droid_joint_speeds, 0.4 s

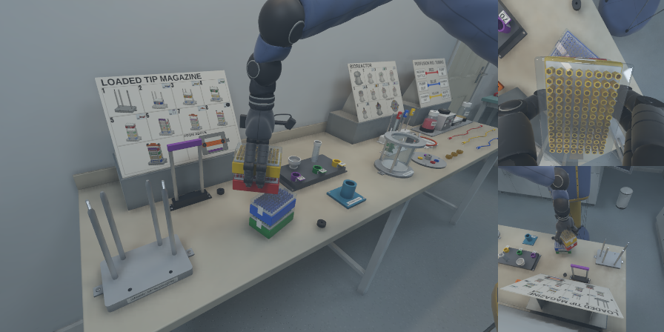R joints 125 32 -121 113 -68 22 53, 704 -146 195, 0 0 -100, -42 91 0, 76, tips 0 -51 177, 15 48 178, -15 48 178. Torso joints 605. Base. Camera 433 357 542, 44 -74 -50, -85 -53 4

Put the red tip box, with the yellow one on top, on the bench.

[-0.10, -0.09, 0.08, -0.16, -0.07, -0.02, 0.68, 0.60, 0.000, 0.000, 0.000, 0.000, 0.000, 0.000, 0.000, 0.000, 0.000, 0.000, 0.000, 0.000, 0.000]
